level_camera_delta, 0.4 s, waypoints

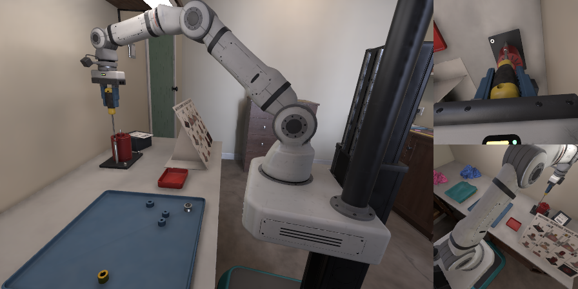R -408 119 799, 0 100 0, -98 0 21, 33. Base. Camera 1164, 2 31 95, 100 -6 0

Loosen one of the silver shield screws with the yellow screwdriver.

R500501500500461500491
